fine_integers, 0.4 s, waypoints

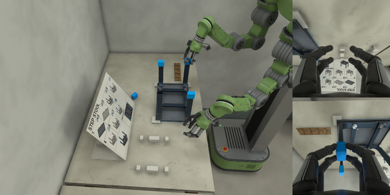R 540 12 1086, 31 1 -95, -2 100 0, 17, tips 18 -16 145, 18 17 146, -18 17 146, -18 -17 146. L 550 461 959, 57 0 -82, 1 100 1, 42, tips 18 29 146, 18 -29 147, -18 -29 146, -18 28 146. Base. Camera 679 1132 1874, 9 -70 -71, -100 -9 -4
54023,1167,108594,-282,28287,45,1671,1797,-1586,14523,1842,1685,14583,-1842,1701,14569,-1842,-1694,14555,55011,46097,95917,128,25330,32,4157,1835,2873,14629,1842,-2884,14669,-1842,-2919,14646,-1842,2843,14643,0,0,0

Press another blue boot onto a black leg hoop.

54083,1173,107401,-292,28282,45,216,1801,853,13248,1842,-1911,12478,-1842,-1837,12534,-1842,1818,12544,55045,46121,95883,126,25340,27,4106,1835,2850,14633,1842,-2875,14675,-1842,-3013,14666,-1842,2827,14648,11,4,-1
